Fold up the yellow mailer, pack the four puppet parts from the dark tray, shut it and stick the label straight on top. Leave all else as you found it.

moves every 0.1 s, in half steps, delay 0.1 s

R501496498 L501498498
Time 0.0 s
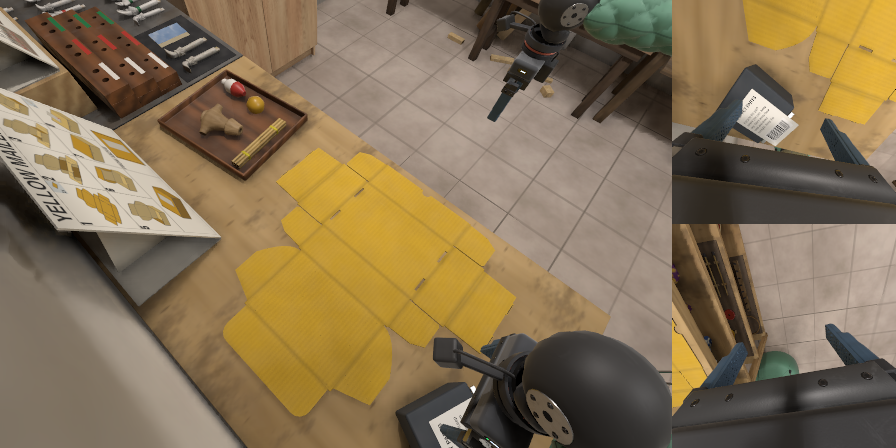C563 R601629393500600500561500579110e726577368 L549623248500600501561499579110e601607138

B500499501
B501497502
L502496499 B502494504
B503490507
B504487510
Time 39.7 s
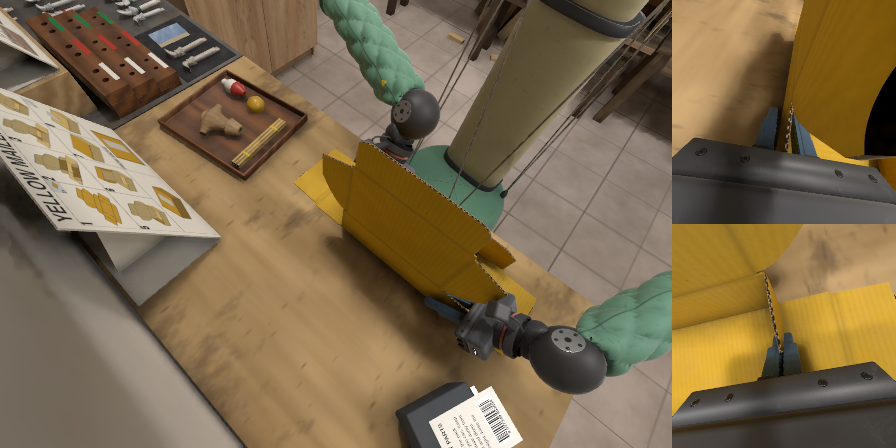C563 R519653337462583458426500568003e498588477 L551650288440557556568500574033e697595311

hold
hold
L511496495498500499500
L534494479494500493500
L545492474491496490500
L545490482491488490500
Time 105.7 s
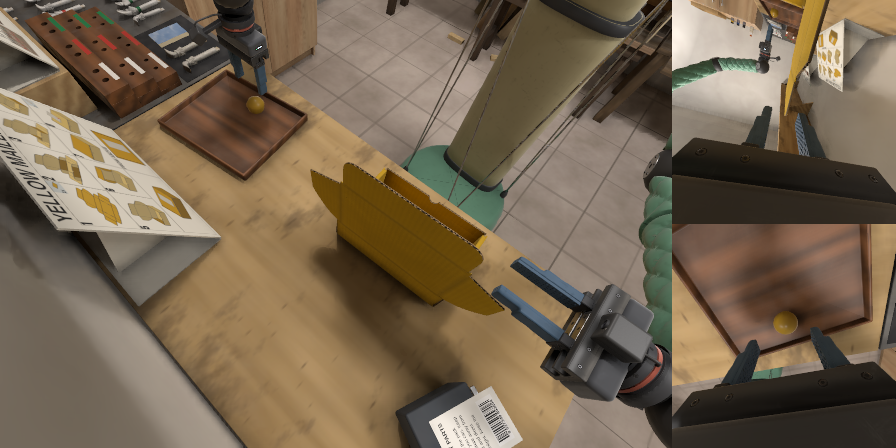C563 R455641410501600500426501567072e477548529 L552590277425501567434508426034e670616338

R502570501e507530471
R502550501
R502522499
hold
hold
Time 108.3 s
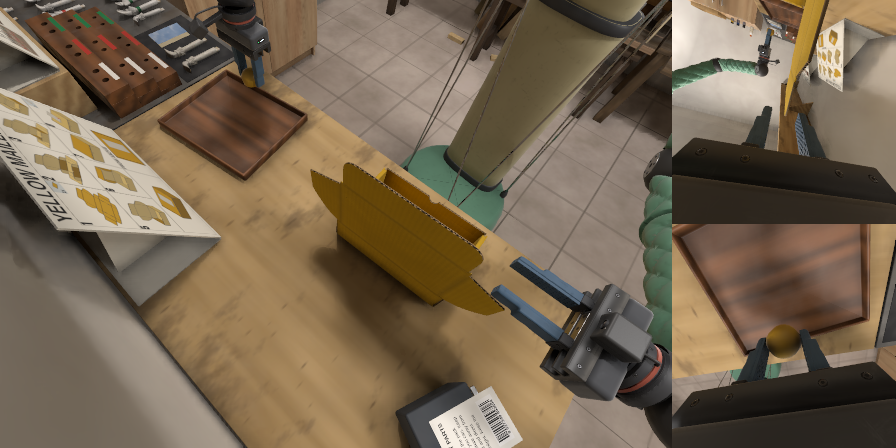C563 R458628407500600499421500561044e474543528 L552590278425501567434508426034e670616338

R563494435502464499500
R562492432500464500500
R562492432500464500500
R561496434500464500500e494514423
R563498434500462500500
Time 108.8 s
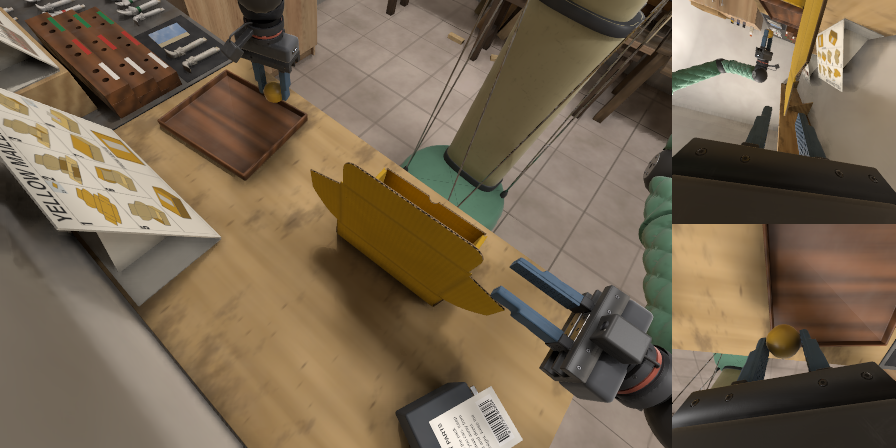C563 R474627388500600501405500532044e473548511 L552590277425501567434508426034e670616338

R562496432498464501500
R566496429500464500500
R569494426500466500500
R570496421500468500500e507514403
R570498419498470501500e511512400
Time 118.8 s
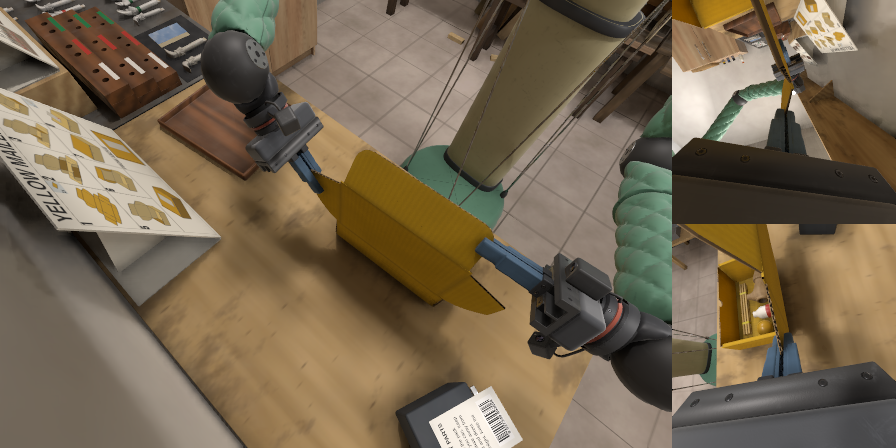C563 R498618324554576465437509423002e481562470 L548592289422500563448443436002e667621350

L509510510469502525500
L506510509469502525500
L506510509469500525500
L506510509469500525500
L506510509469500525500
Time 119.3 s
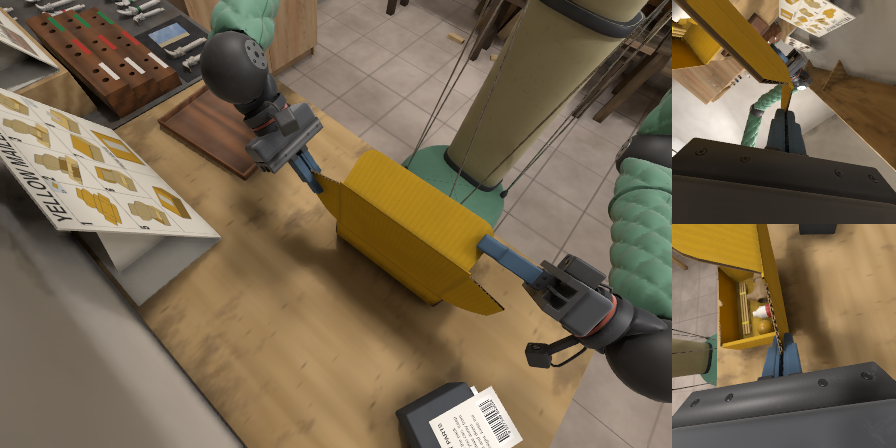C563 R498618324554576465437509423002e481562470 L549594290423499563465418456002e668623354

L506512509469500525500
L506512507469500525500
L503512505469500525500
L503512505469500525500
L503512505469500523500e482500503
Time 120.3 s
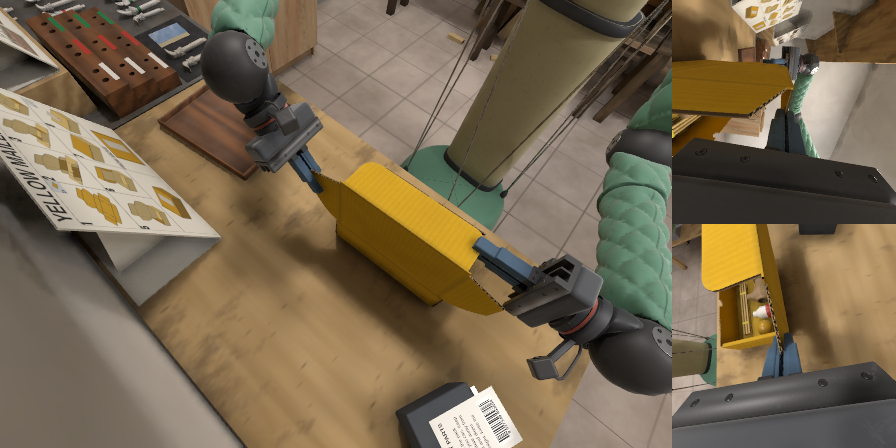C563 R498618324554576464437509423002e481562470 L551601292423499564507400507002e666624359

L499512498469500523500
L499512498471500522500
L498512499471500524500
L497510497469500525500
L497510497469498525500
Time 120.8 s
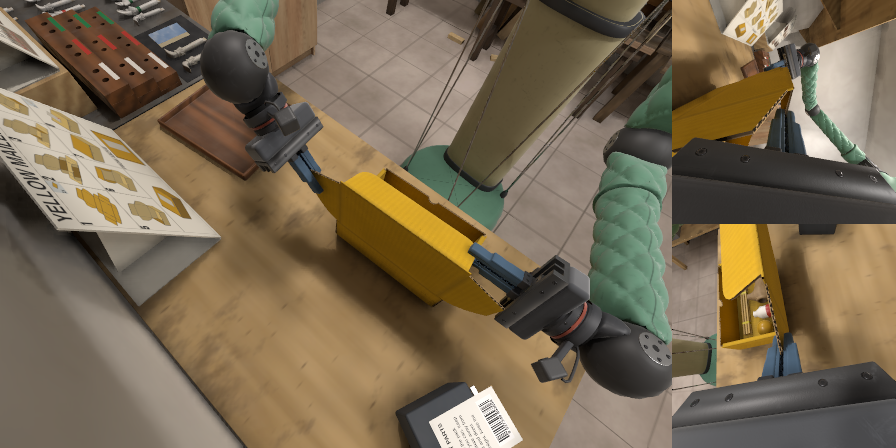C563 R498618324554576464437509423002e481562470 L550605291423499564532412536002e664624359

L497510497471498524500
L497508495471500524500
L494508493469500525500
L494508493469498525500
L494506493473498522500
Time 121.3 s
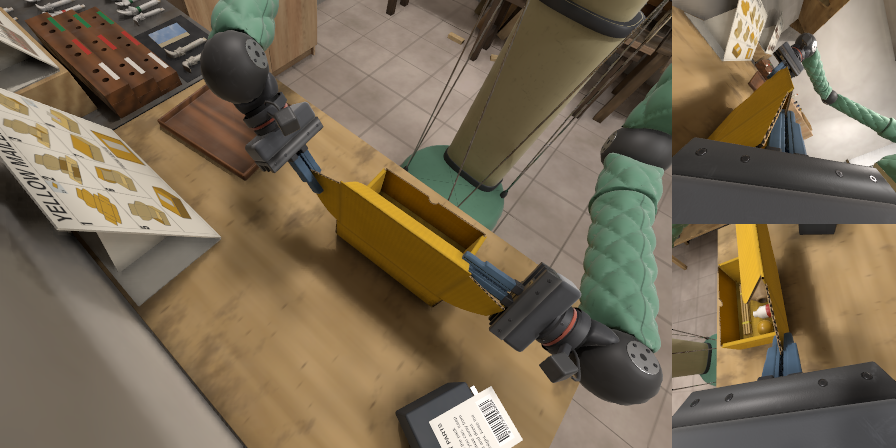C563 R498618324554576464437509423002e481562470 L548608289424499565549435558002e662624358

L497502497483498513500
hold
hold
L502496501500500500514
L502496501499500502508
hold
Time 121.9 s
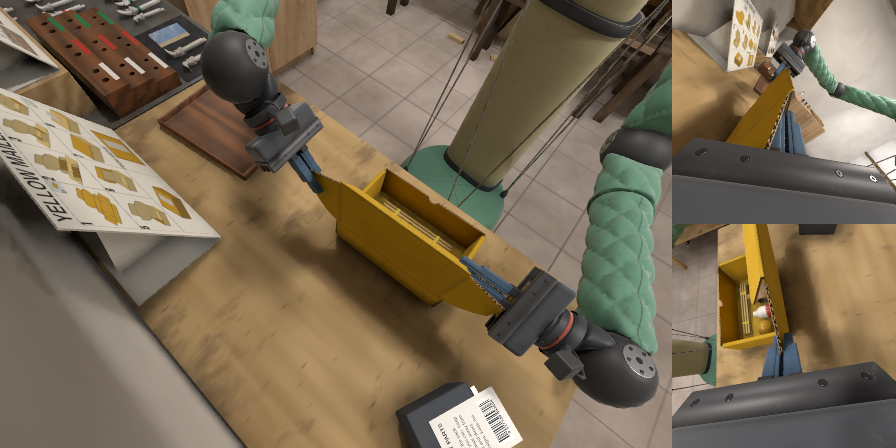C563 R498618324554576464437509423002e481562470 L548609289423499564553442562002e662624358

L501498502500500500500
L504498499
L521498486e494494485
L541498468500500500524
L559500451
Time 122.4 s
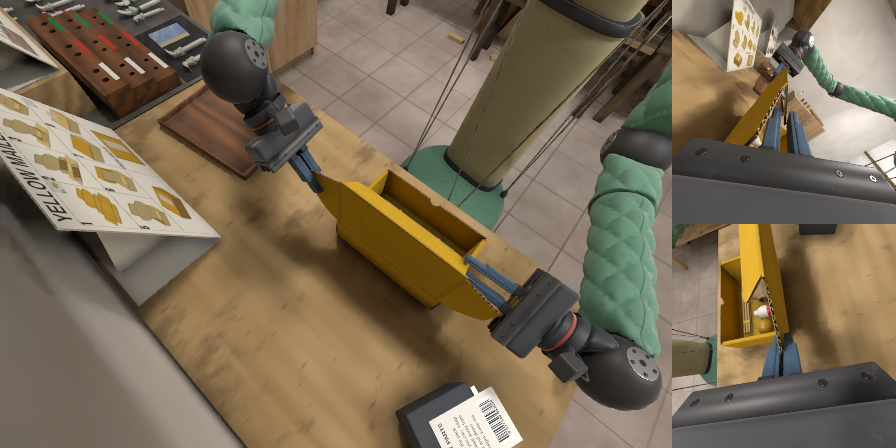C563 R498618324554576465437509423002e481562470 L550609287424499564553442562010e662623357

L571500442498500499500
L568498445491502498500
L554494455484504496500e541474435
L531494475475508490500e549468427
L511494493470510487500e536470434
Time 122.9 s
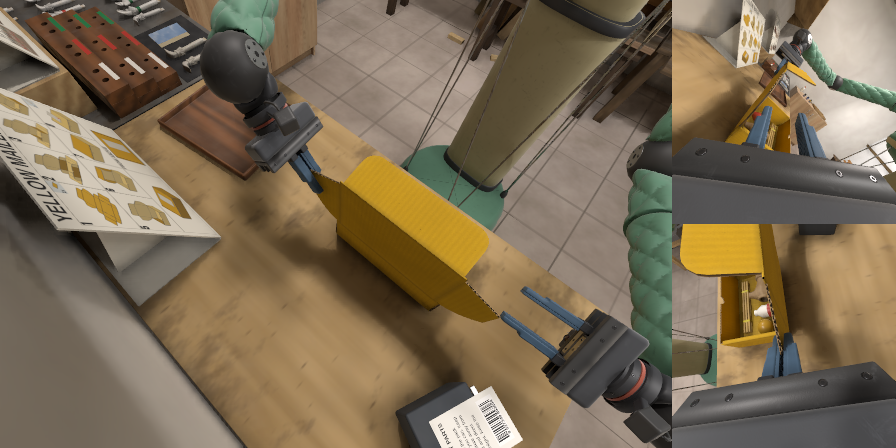C563 R498618324554576464437509423002e481562470 L567609272425506566553446566034e675618343

L499492502468510488500
L495492503468510488500
L495492503466512488500
L497494503466512488500
L499492502468510488500
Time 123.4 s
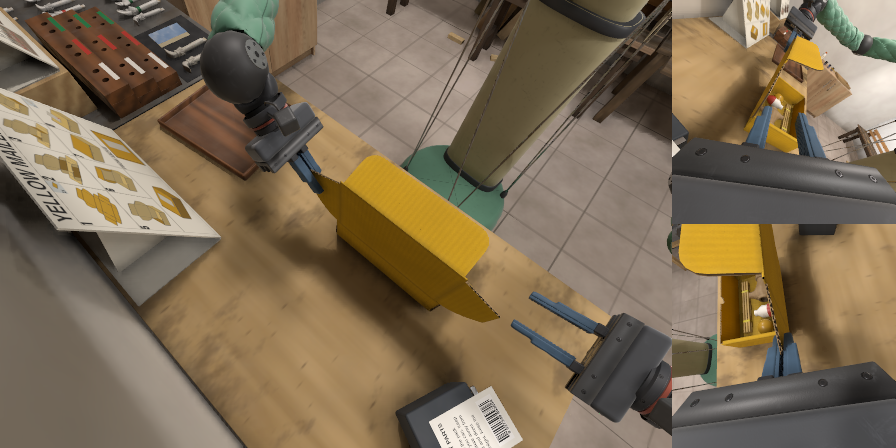C563 R498618324554576464437509423002e481562470 L566608272435536567555462574034e681612332

L498492501468510488500
L498492501468510488500
L498492501468510488500e514464451
L498490499468512488500e525454439
L497492497468512490500e515458446
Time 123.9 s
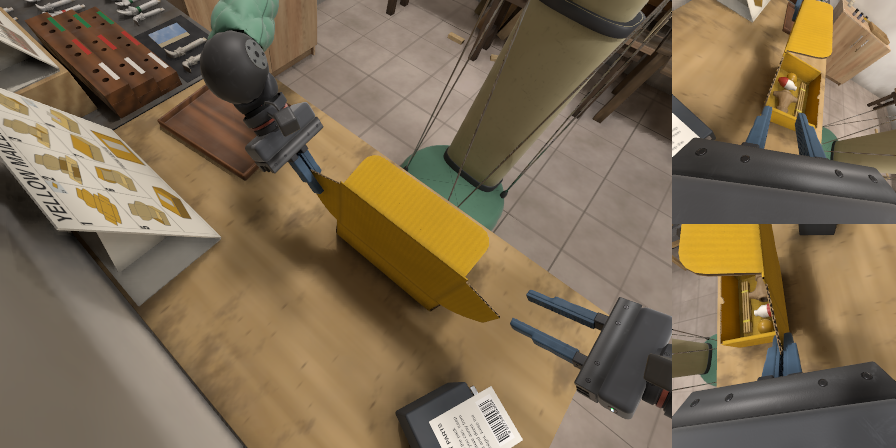C563 R498618324554576464437509423002e481562470 L565607272446562558559479578034e688604320

L490496492470510489500
L483498490475508492500
L486498495486504495500
L496496499
hold
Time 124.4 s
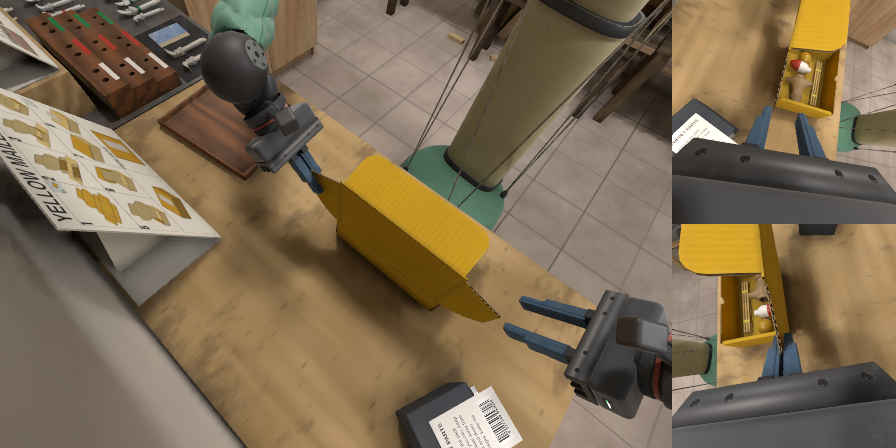C563 R498618324554576464437509423002e481562470 L562607269455576547564490576034e688599314

hold
hold
hold
L499496504
L500496506
hold
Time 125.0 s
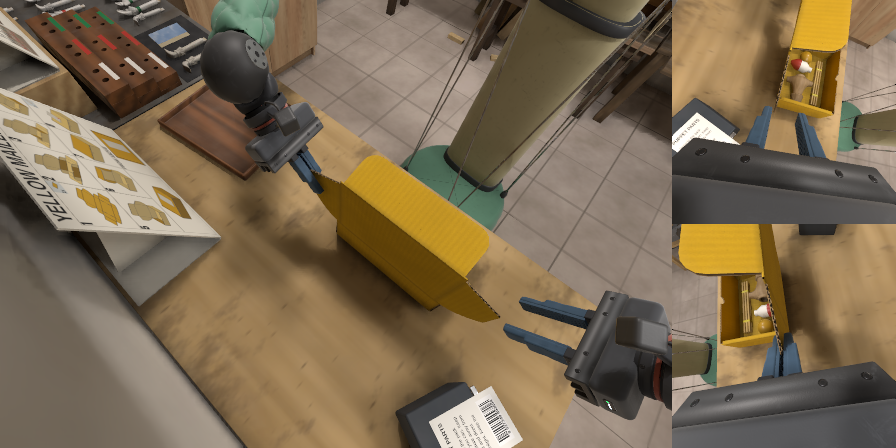C563 R498618324554576464437509423002e481562470 L562607269455576547564490576034e688599314

hold
hold
L481516505498504501500
L463532508498506501500
L464534514499506498500
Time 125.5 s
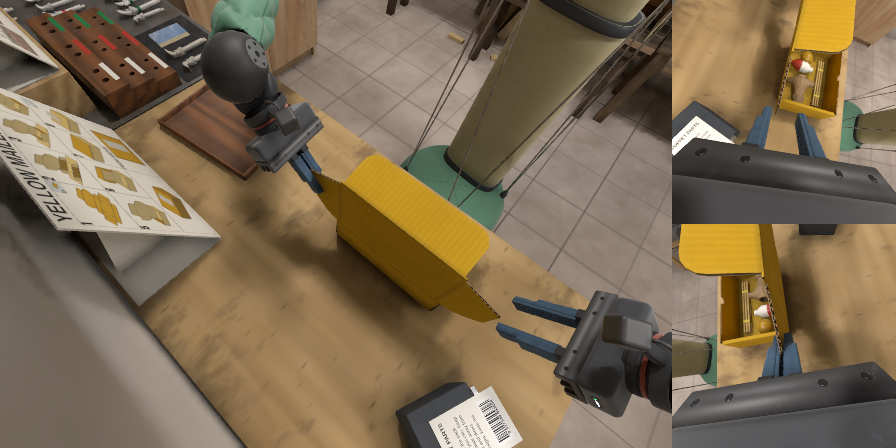C563 R498617324554576464437509423002e481562470 L560609270456576548566491575034e686599314

L477526516
L486522518
L491518519
L495508512
hold
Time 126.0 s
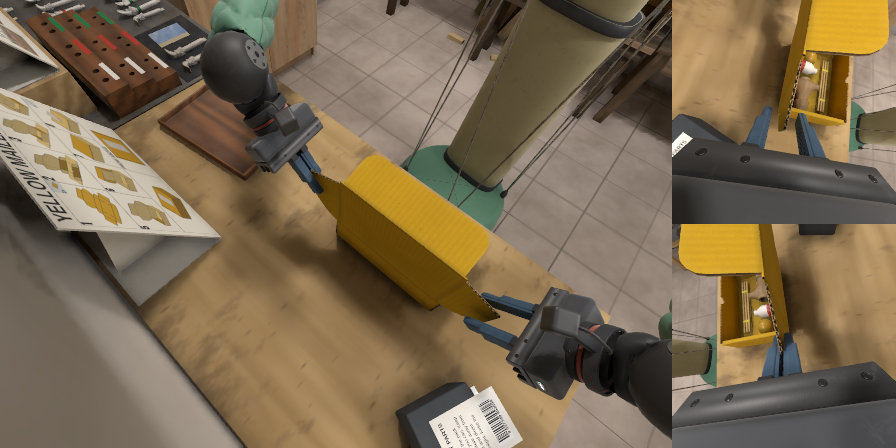C563 R498618324554576464437509423002e481562470 L554617274457576549567490574034e682601316

hold
L499496502500500500466
hold
hold
hold
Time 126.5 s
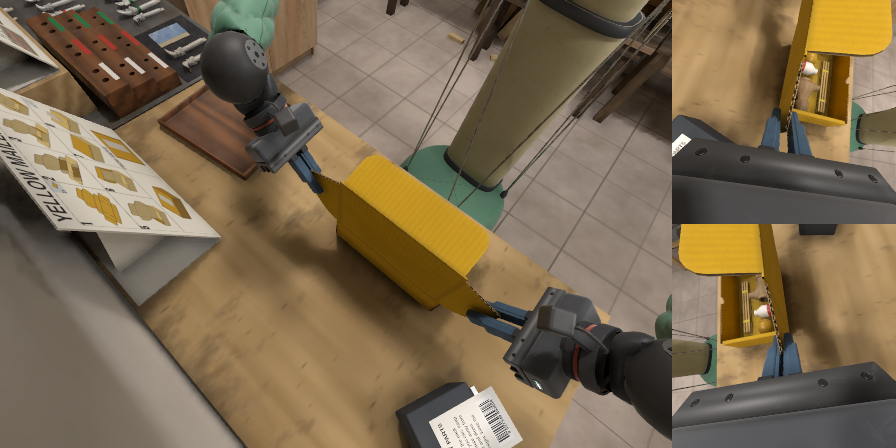C563 R498618324554576464437509423002e481562470 L554617274457576549567490574002e681601316

hold
hold
R506496507501516502504 L505496509498486501500
R511496511501532504500 L508496514498472501504
R514496515501538504500e494500533 L511496520498466499500
R512496513501538504500 L511496520498466501500
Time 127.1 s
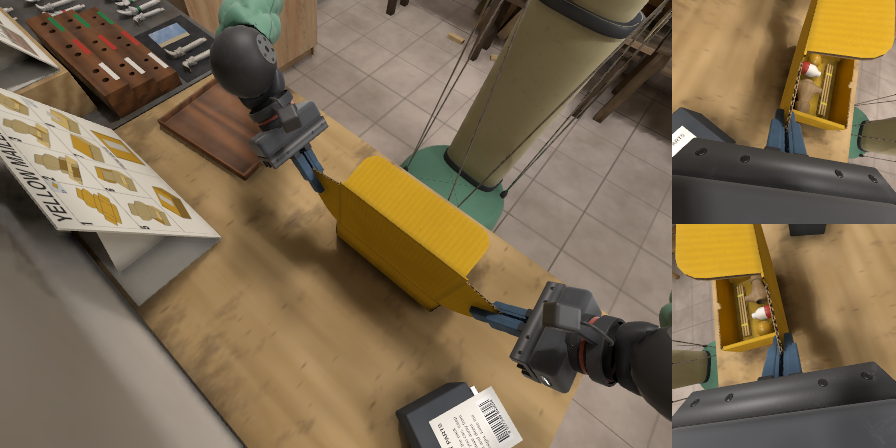C563 R499618325547577457425508434002e479562477 L555617275451577541556492582002e687605321

R511496510501538504500 L507498517498466501500
R513498509501538502500 L507498517498464499500e509526541
R515498508501538502500 L505498517498462499500
R515498508499538504500 L505498517496462499500
R517498510499538504500 L503496520496462501500
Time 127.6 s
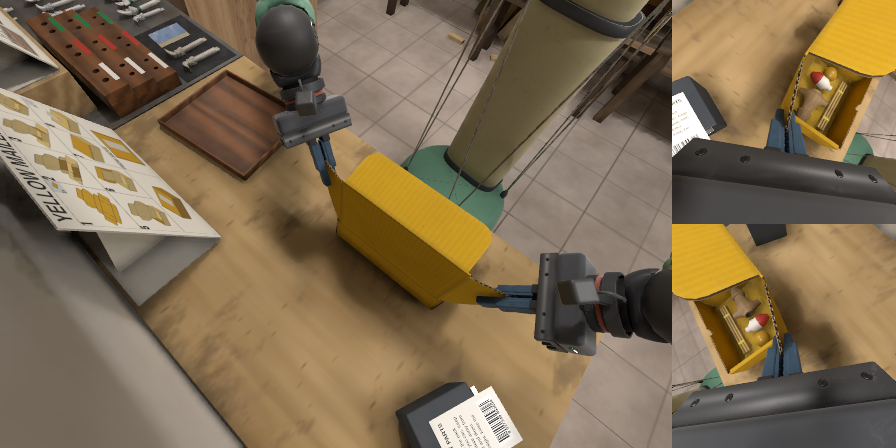C563 R502617327529578445408506461003e479562484 L557617278442578523529493596002e693610330

R517498508501538502500 L501496520498462501500
R516498506501536502500 L501496518498464501500
R518500506501536502500 L499498519498464501500e482528550
R518500504501536502500 L499498519498462501500e478530556
R518500504499538502500 L497498519498462501500e473528555
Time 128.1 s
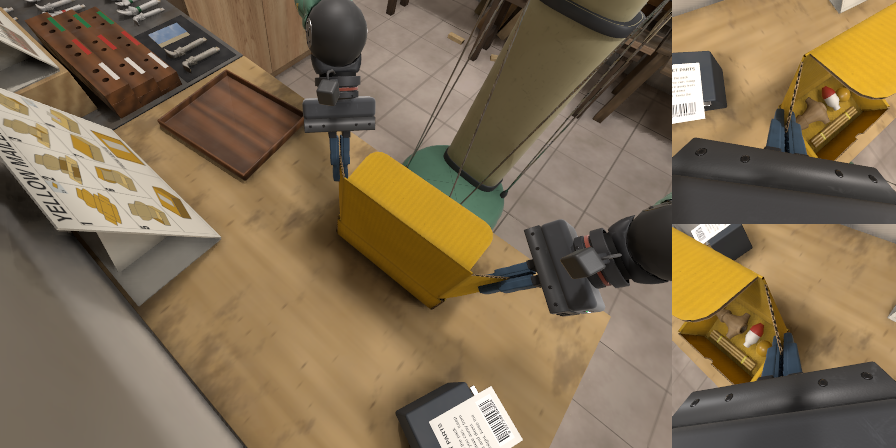C563 R507617329502579439400503500003e484571487 L558616283439579496489497599002e694619346

R517498502499538502500 L499498519497464503500e473526555
R516498500499536502500 L499498519497464503500
R516500500501536502500 L496498518498464501500
R516500500500536500500 L494500518498464501500
R516502498498538501500 L493500519499464502500
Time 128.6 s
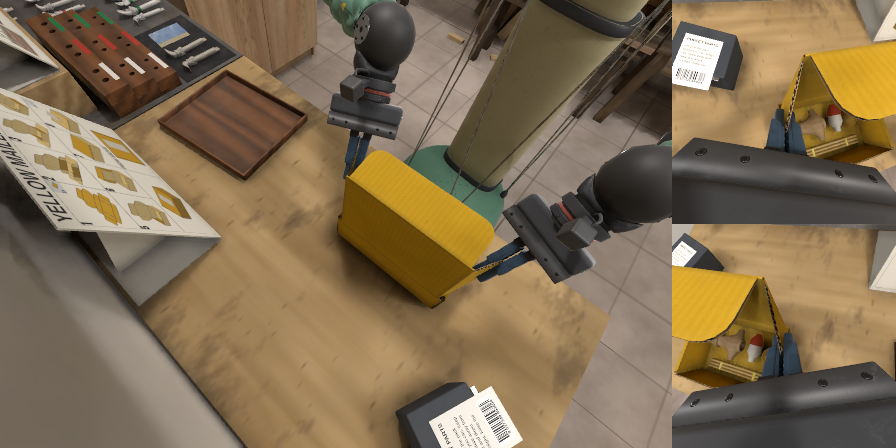C563 R511617329481578441405501532003e491580484 L558616287443578475458499591002e689624359

R516502498499536502500 L493500519499464502500
R516500498497536503500 L494500518497462503500
R516502498497536503500e538532463 L494500518495464505500
R516504500493536504500e536530465 L495500520494466508500
R517504502491530506500 L499502519492470510500
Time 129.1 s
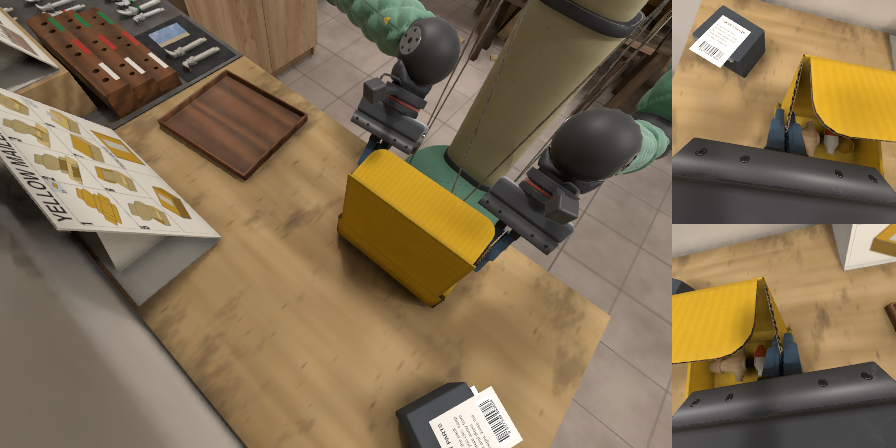C563 R515618328457575450425500566003e503592474 L556617291455575452426500568002e677630380

R519510509483518513500 L506510521486482516500
R519516518476506519500 L515518525477494523500
R518522522471500524500 L517524526472500526500
R516524521471500524500e520524544 L517526524472502526500
R515528519473500524500e520522538 L514528521474502526500
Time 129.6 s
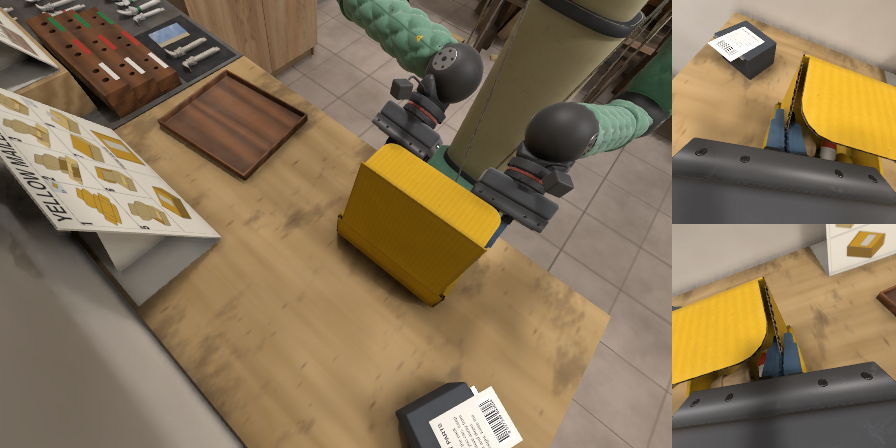C563 R519622332440555442432504574003e510600482 L559621296449555434419496559002e689631400

R512530515473500524500e524522535 L511532518476502525500
R512534513474498526500e527522532 L510536516473502524500
R510532514478496525500e519516526 L510534514475504521500
R504526514490488523500 L511528510476514511500
R499518513502482522500 L511520503479520497500
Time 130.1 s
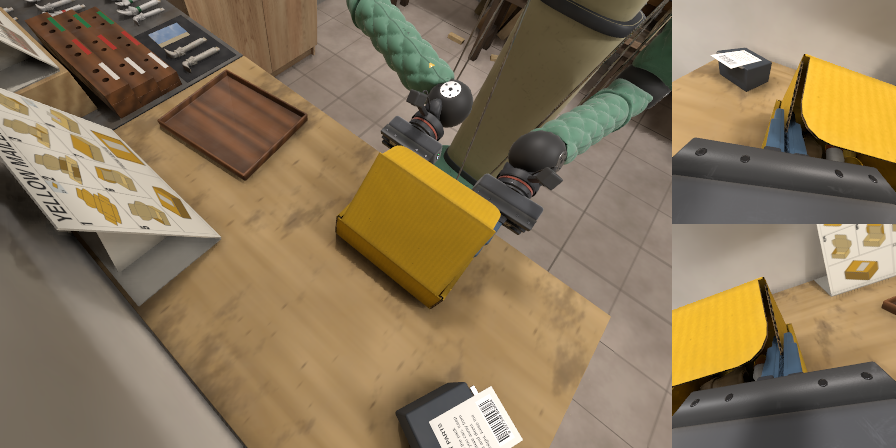C563 R522629336432524430429505570003e515604491 L562628300438523425422495562002e697629417

R498510507506486515500 L508512500488516493500
L504506501497506497500
hold
hold
R500500500502500499518
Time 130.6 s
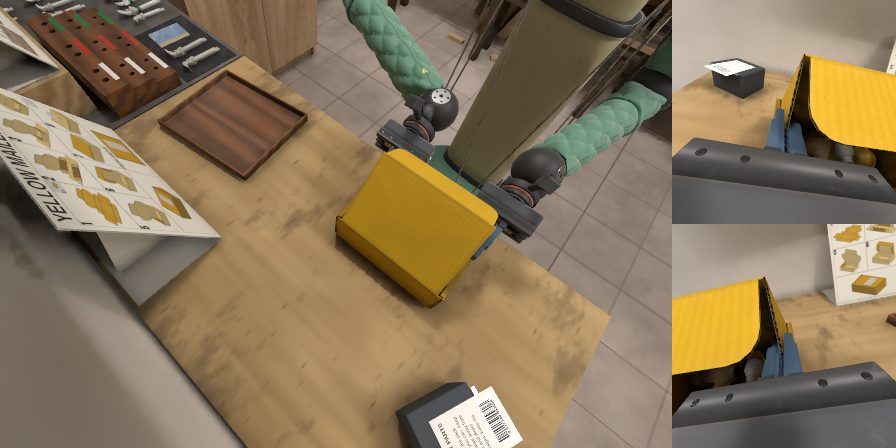C563 R522631337436518425424498564003e512602494 L563630300433517428427502569002e702628413

hold
hold
hold
R505496503
R521490523
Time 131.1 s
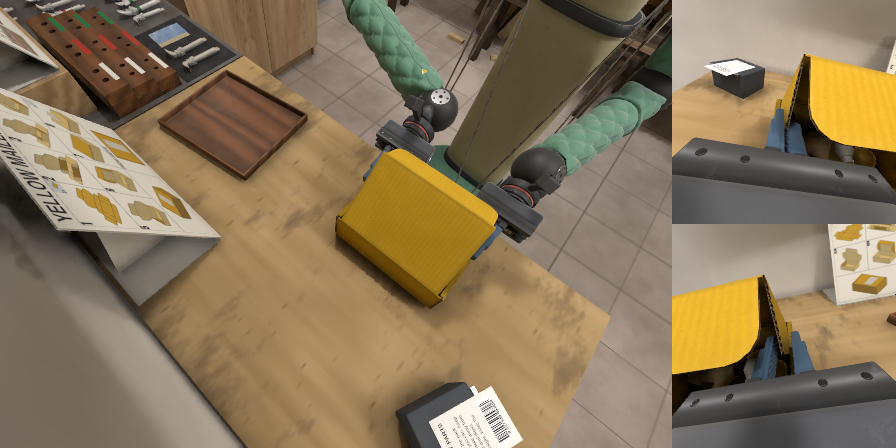C563 R522631337436519425423497564021e512602494 L563630300433517428427502569002e702628413

R537486544e503502528
R546484556e503502534
R550482555500500500540e507504535
R551480553506496500540e501498535
R547478543513490501540e489488528
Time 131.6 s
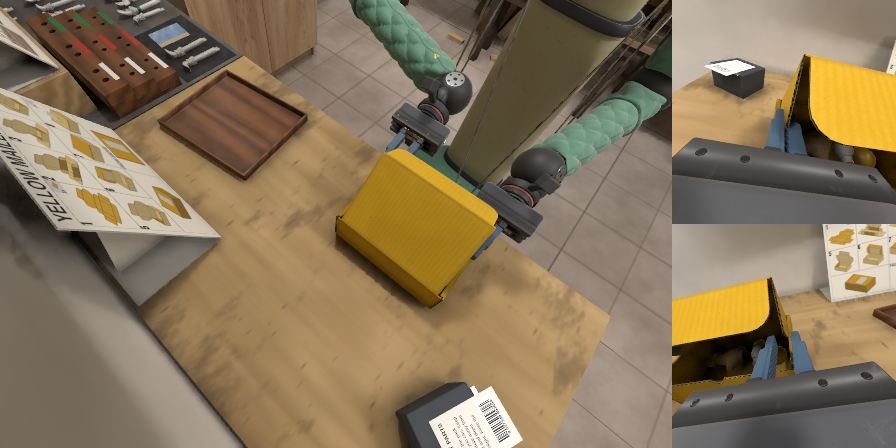C563 R531628348437519425423497564021e514603502 L563630300433518428427502569002e702628413

R533478522518484499531e472476512 L501502502
R512478499523480500500e455464495
R505476488527476501500
R506476490529476501500
R508474492527476501500
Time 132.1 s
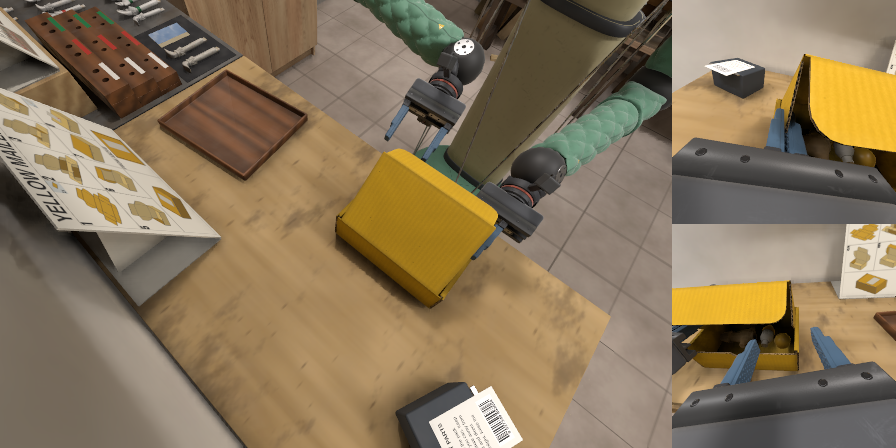C563 R538622352450536421413485548073e503593503 L563630300433518428427502569002e702628413

R508472492527476499500
R508474492529476499500
R506476492529476501500e443434464
R508476492527476501500
R508476492527476501500
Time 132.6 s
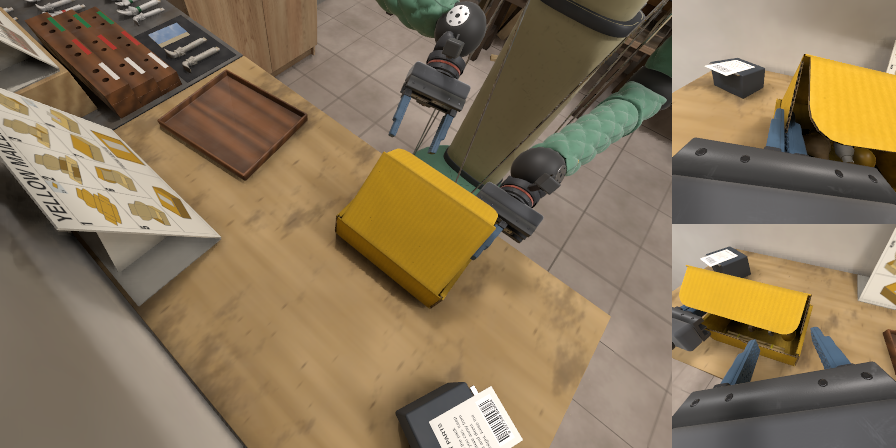C563 R540616350468556424406475522073e489578496 L563630300433518428427502569002e702628413

R509474494529476499500
R509472494529476499500
R507474494529476501500
R506476492529476501500
R505484488527476499500e468434449
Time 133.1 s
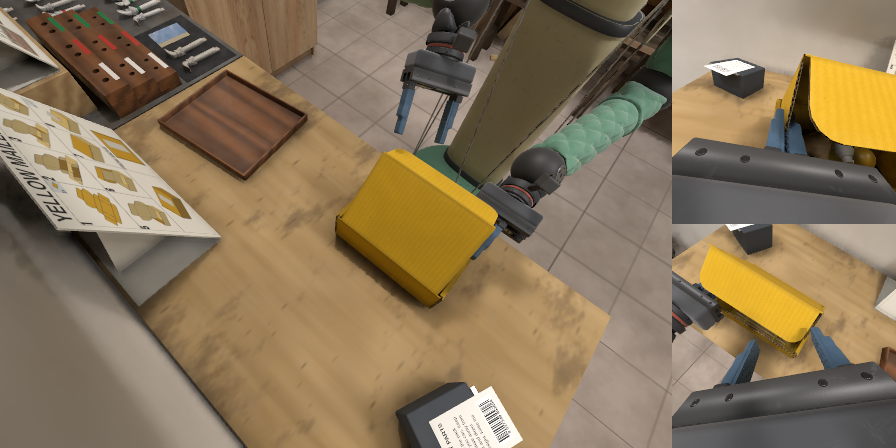C563 R541610348484575435404473493073e478561485 L563630300433518428427502569002e702628413

R502488485529476501500
R499494482529478501500
R500496477529476501500
R498500476527476501500
R497502474527476501500
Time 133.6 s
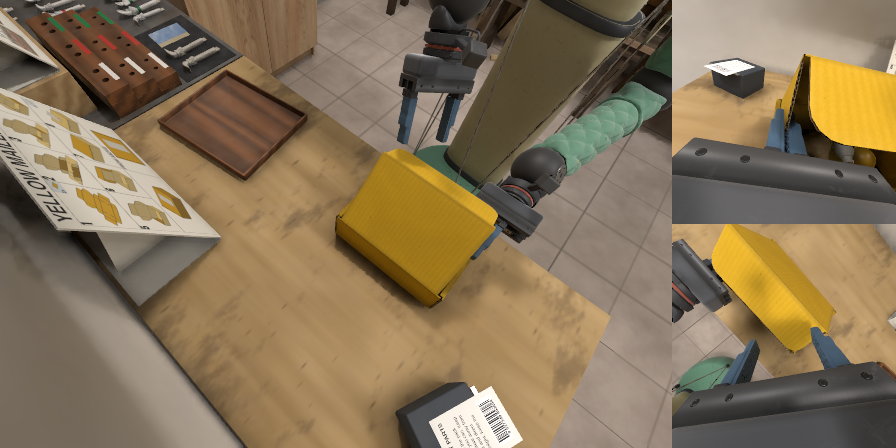C563 R541608343496589455409479465073e473546469 L563630300433518428427502569002e703629413

R495502474529478499500
R497500474529478499500
R495500474527476501500
R496502476527476501500
R496502478527476501500
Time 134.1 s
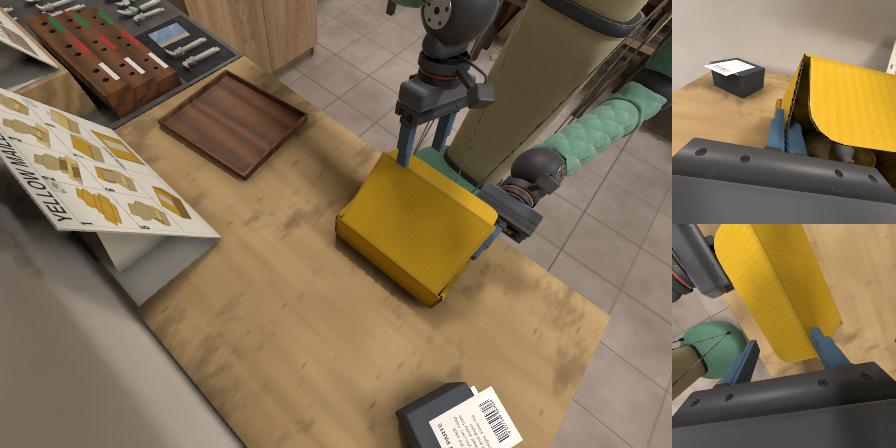C563 R539609335504598479419491442073e474537452 L563630300433518428427502569002e703629413

R496500476529476501500
R494498477527476501500e522474428
R494498479525478502500
R497498488517488502500
R501498496506496500500
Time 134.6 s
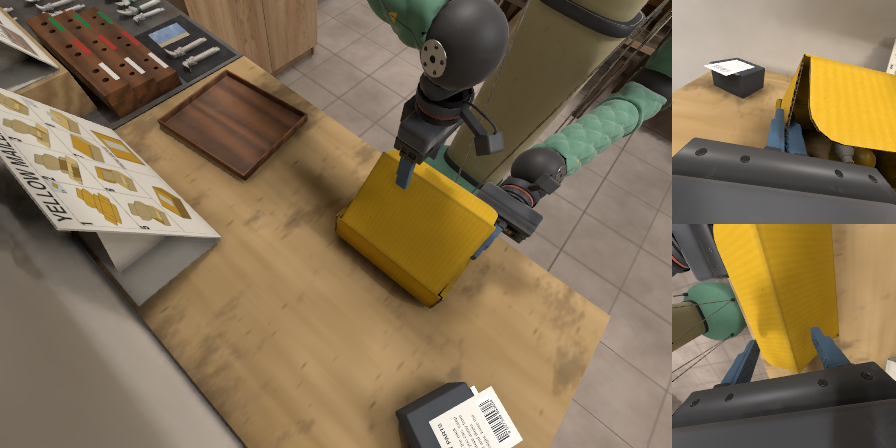C563 R537610329505600505433507426073e479531436 L563630300433518428427502569002e703628413

R501496502
hold
R499498502 L501502502501500498490
R500512500503500497500
R500526500507500494492 L501502502501502498518
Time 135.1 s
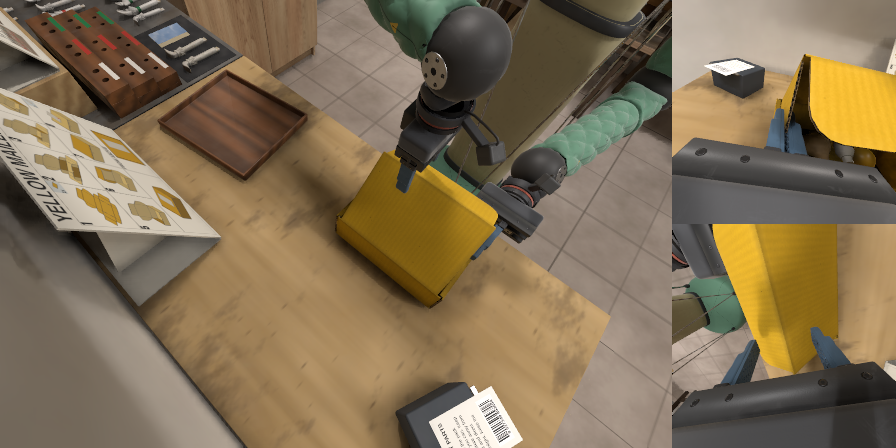C563 R537610329505600506434508426073e479531436 L563630300433518428427502569002e703628413

R503526503505500495500
R504520507 L501502502502500499500
R502510508
L504496507
L521492525
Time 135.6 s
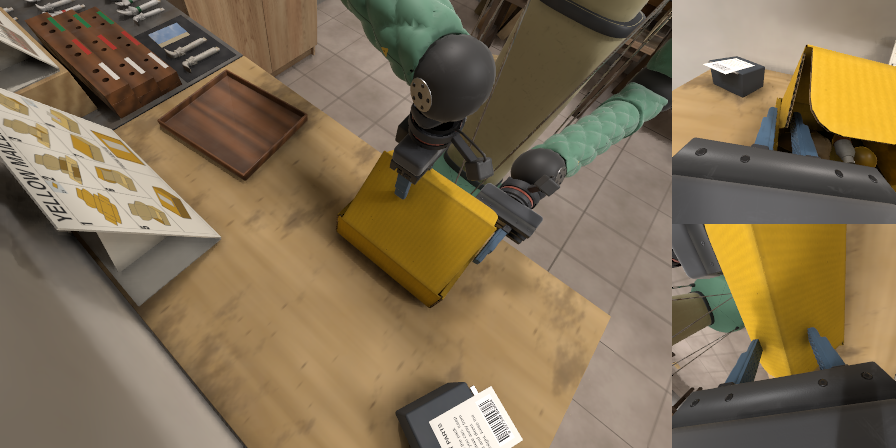C563 R538616329508599509434513426065e480535436 L563631300433518429428502569020e704628413

L539486544
L550480555
L554478556498500499508
L554480548492504494500
L554482533487508489500
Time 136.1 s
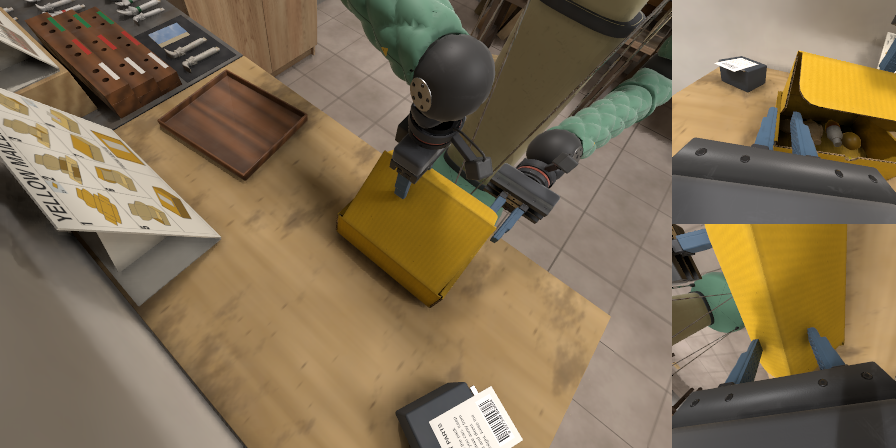C563 R538616329508599509434513426065e480535436 L574627311433519429428503569020e713625423

L543486505479512485500
R502500499499500502500 L531492483474516480500
R502508501490500511500 L522494475473516478500e564482400
R503516503480500518492 L521494478473516478500e561478401
R503520505473500522500 L522494480473516478500e555476405
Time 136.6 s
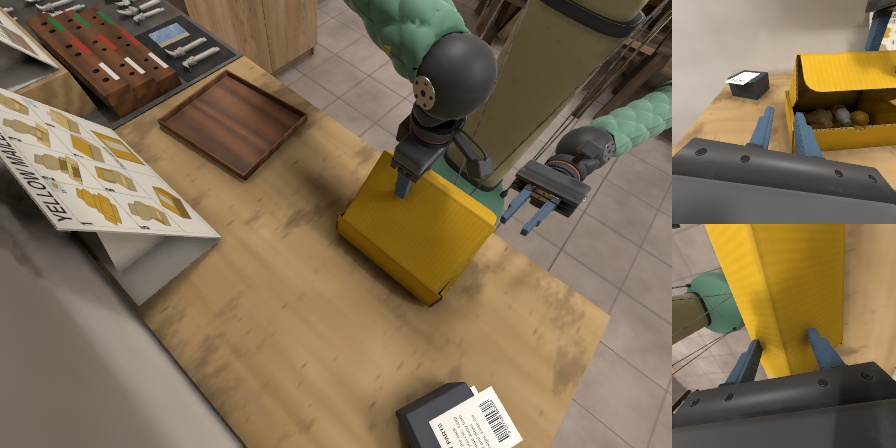C563 R538617329505600506434508426065e480535436 L584624311427517433439528574028e733618412

R502518506471500524488 L522492482473516478500e555472405
R500516506473500524500 L522490480473516478500e551466404
R499516504473500524493 L521492478473516478500e548462400
R499518502473500524500 L520494476473516478500e546458401
R501516502473500524493 L520494476473516478500e542454402
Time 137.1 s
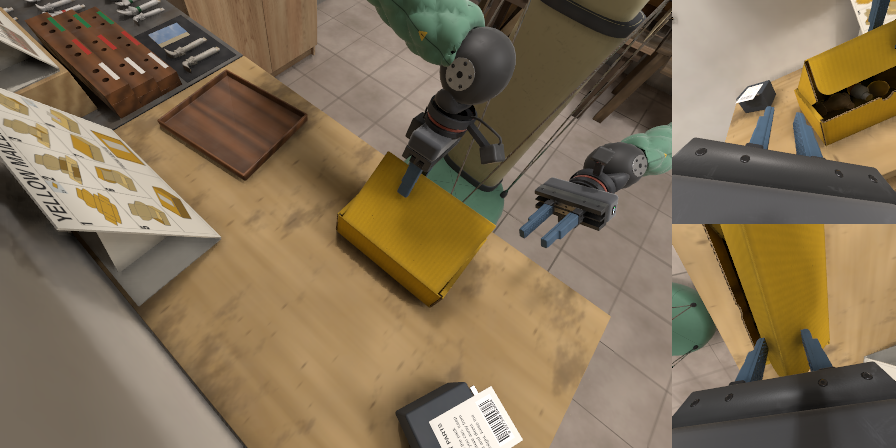C563 R538622330483597481435475428047e479536440 L590623305421516441459557571028e749609388

R501518504473500524500 L519494470473516478500e537450399
R502522506473500524500 L513496463473516478500e528450395
R502524508473500524500 L504494453473516478500e516446382
R502526508473500524500 L497494441473516478500e505442372
R502530508473500524500 L486496425473516478500e491440364
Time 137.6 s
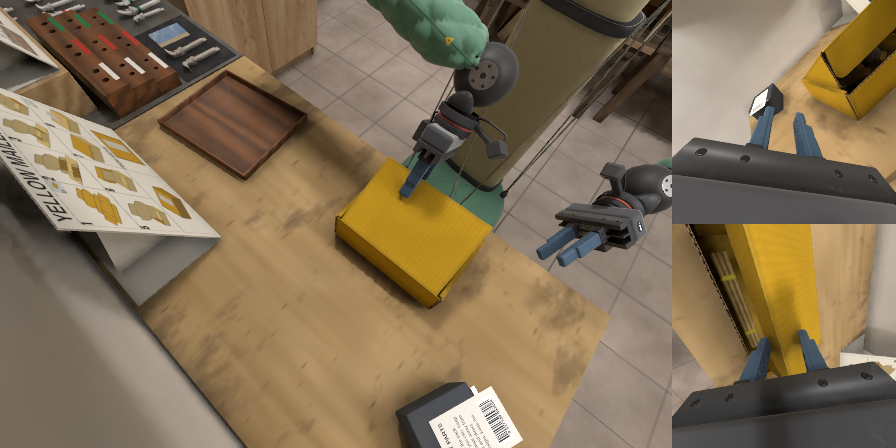C563 R538628330461581457446442439040e480544443 L593623293416520449485581556028e759593355

R503532510477500521504 L477500413473516478500e475438360
R502518508497500503500 L473502406473516478500
R502504508517500485500 L470500402473516476500
R502496506525500477500e493474489 L468498403473516478500
R504494507527500476500 L468498403473514478500
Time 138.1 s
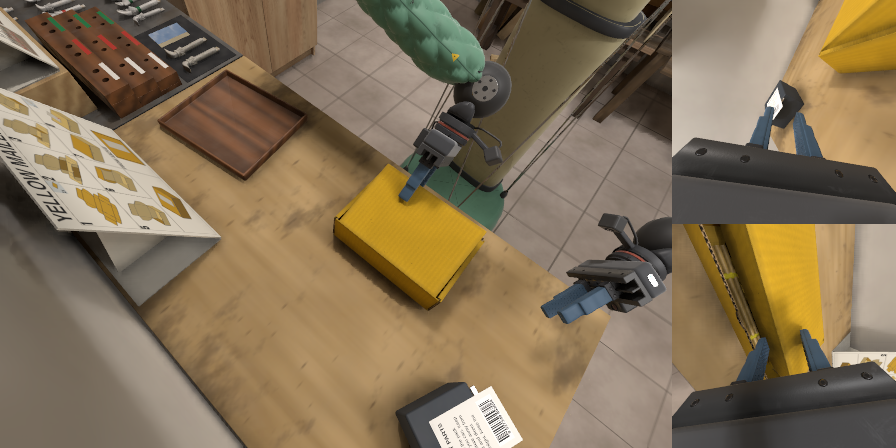C563 R539633331457576452449435443045e482548444 L587624271414525456508593536028e753579327

R506494509527500476500 L471500408475514478500
R506494509528500474511 L475500407475516478500e443446412
R507496511528500474500 L486500442484510486500e459472449
R509498512529500476521 Le480490478
R512502515529500476500 L501496504499500498500
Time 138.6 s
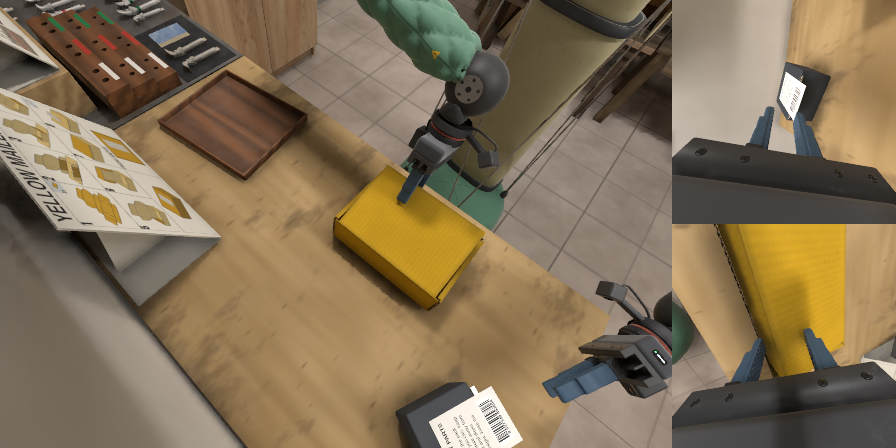C563 R541633333478595476437468429065e480541442 L580625246413531461528595513028e741566305

R513508517527500476500
R509518512520500482500
R504522507511500489500
R501520504
R501518504
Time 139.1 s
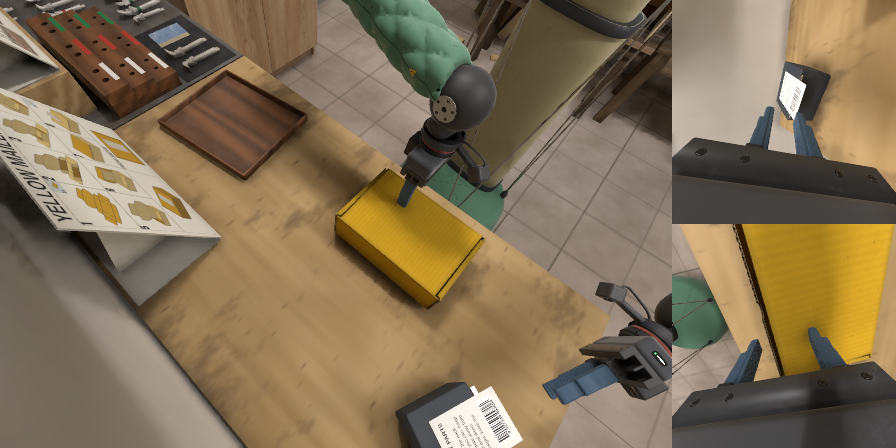C563 R543636335494600493434491426066e481543440 L580625247414532461529595513028e741565304

R501510504 L501496504
hold
hold
R491478496502500499460 L489512497496502507500
R481458491501500498460e495474489 L477528490493502514500
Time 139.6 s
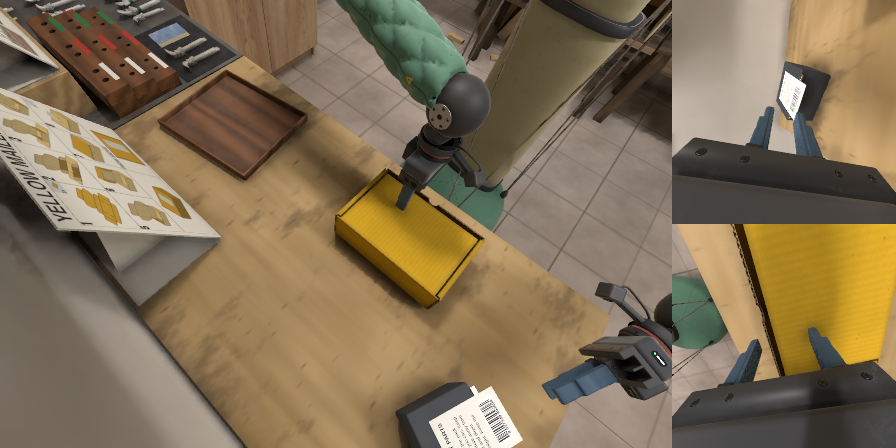C563 R543638335494600494434491425066e481543440 L579625246413531461528595512028e740569307

R473452484501500498460 L472538489492500517500
R461462479503500497462 L472536487492500517500
R451474472503500497500 L472538489492500517500
R443476465505500497500 L472530489493500514500e417600578
R438474461505500497500 L473516491496498509500e428560542
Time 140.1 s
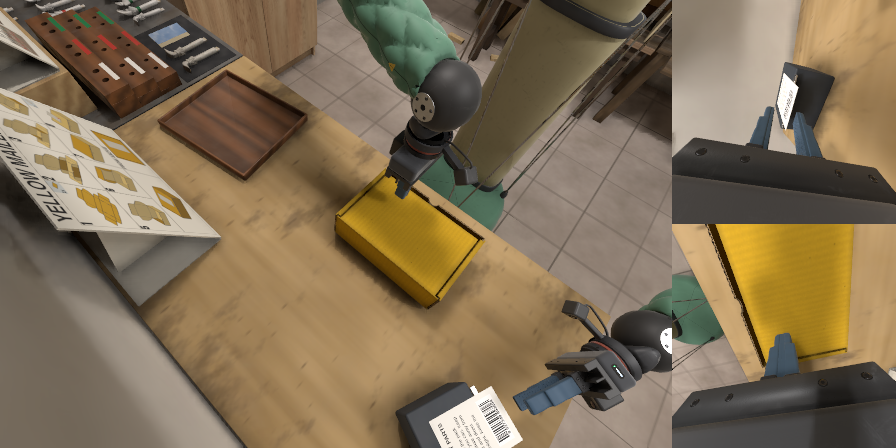C563 R534629329496600496434494425000e479538439 L572635243409516461515599506028e728597328

R452478469503500497500 L472502487498498507500e438536517
R483490490 L470500489497500505500e443526505
L480496493e458516497
Le474506495
R501496504
